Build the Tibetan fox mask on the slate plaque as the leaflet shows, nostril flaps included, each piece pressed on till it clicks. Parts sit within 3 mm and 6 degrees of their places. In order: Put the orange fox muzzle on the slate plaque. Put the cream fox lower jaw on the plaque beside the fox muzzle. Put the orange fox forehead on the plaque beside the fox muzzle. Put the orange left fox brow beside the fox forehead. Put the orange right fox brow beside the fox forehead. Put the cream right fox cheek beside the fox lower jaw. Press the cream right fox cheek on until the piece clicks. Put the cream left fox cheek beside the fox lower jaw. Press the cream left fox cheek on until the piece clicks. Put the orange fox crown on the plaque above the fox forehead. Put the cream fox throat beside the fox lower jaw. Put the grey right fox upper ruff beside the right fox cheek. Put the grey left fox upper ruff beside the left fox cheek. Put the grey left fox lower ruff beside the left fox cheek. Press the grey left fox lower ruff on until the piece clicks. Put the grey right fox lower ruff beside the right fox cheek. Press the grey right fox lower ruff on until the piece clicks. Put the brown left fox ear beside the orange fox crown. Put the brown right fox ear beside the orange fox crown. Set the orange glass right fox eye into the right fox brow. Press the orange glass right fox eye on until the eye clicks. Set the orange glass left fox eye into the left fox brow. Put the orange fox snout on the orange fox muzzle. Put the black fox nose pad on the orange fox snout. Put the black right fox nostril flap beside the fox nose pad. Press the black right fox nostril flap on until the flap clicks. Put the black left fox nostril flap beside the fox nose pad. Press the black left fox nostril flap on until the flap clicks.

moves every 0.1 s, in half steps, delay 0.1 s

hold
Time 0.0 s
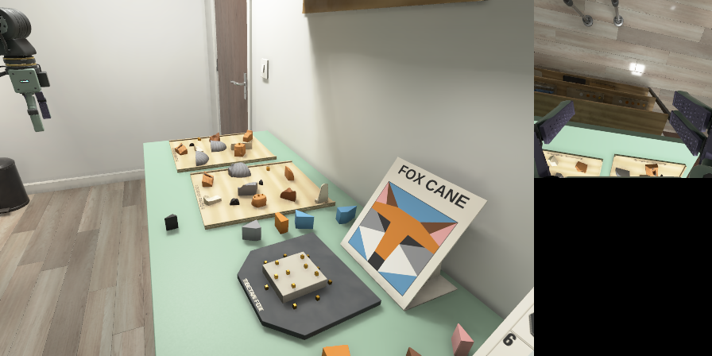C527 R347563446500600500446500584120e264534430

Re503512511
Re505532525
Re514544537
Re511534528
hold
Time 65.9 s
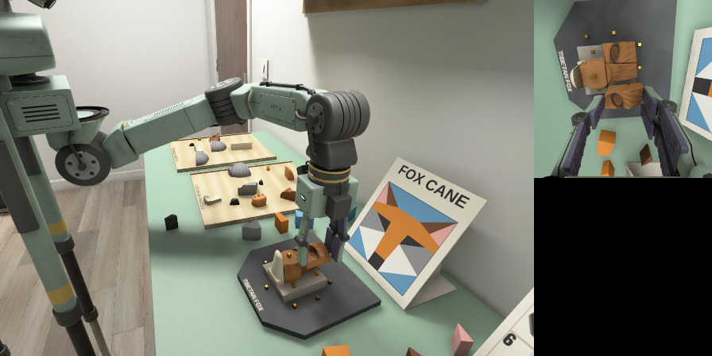C527 R526590355499600500593500537051e479541430

hold
hold
R500502503499498493500
R500506503497498486500
R500516503
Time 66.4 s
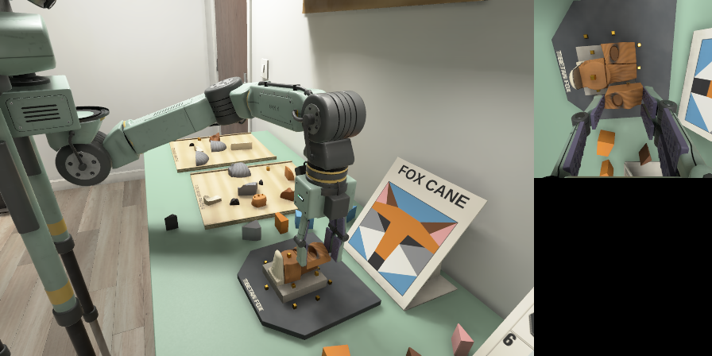C527 R526591356504600500592496538051e478541433

R499526501
R500532500
R500530500
R499520501
R497512503
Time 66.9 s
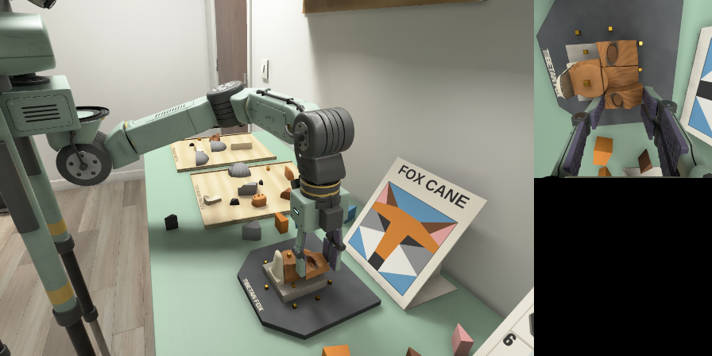C527 R526597356506600499592495538051e479544435

R497506503
R497506503
R497506503500500500500e497496506
R499506504
hold
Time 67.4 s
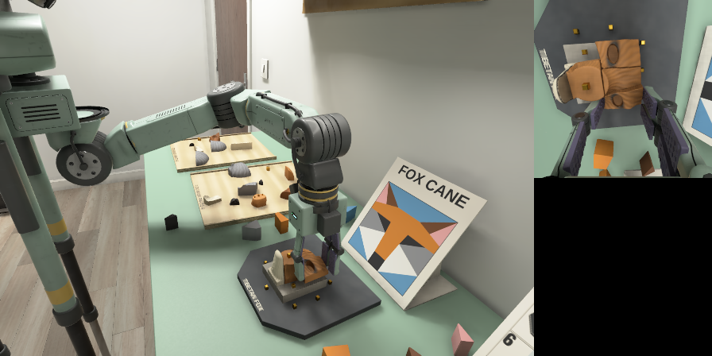C527 R526599355506600498592495538051e479544435

R500504503
hold
hold
R499504504
R499508504
R499512504
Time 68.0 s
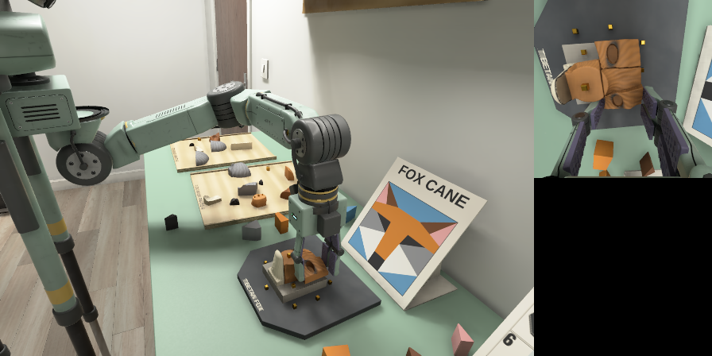C527 R526599356507600498592495538051e479544436

R500514503
hold
hold
R501500501499498507500
R501488499496498510500
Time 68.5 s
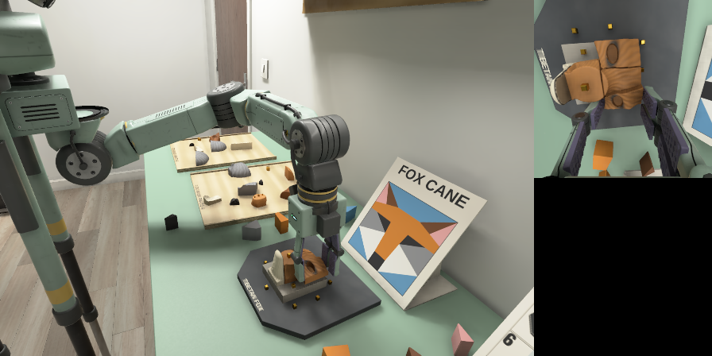C527 R526599355507600498592494538051e479544436

R501486499
hold
hold
hold
R500500500
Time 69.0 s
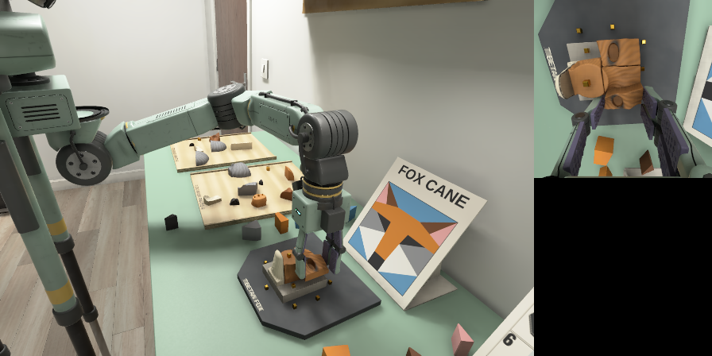C527 R526598355503600497592499539051e479545435

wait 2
R501502499
R499504499
R497506500
R499506501
R499506501
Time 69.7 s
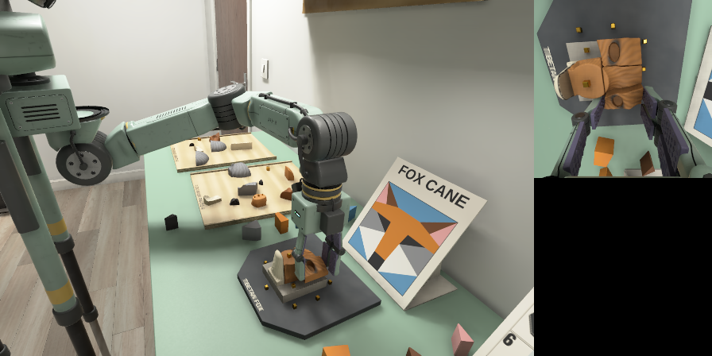C527 R526598355503600497592499539051e479545435

R499506501
R500506500
R500504500501500501500
R500504500
hold
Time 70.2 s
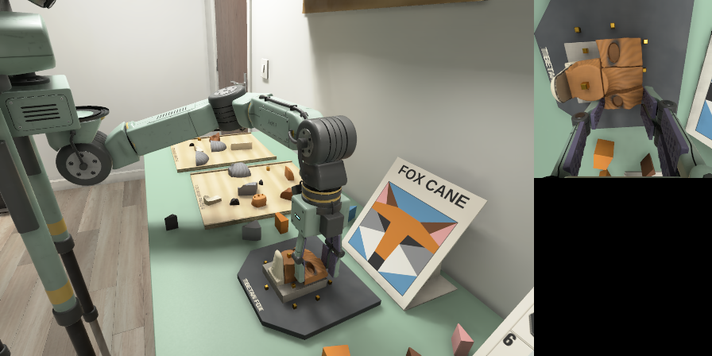C527 R526600355502600497592499539051e479546435

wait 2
R499504501
R499508501
R500510500
R500508500
Re499498501
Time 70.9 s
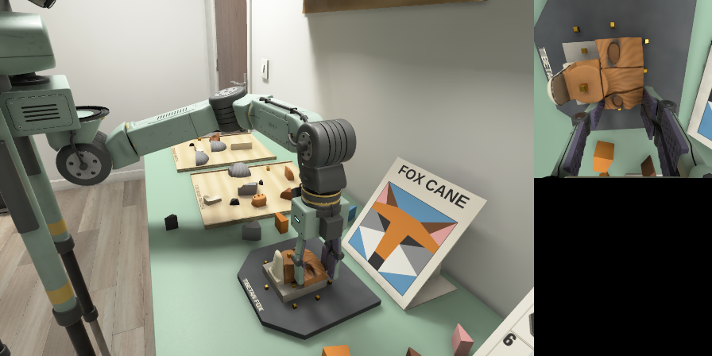C527 R526601355502600497592499539051e479547435

hold
hold
R499502501
R500500500500500500514
R500500500500500500506
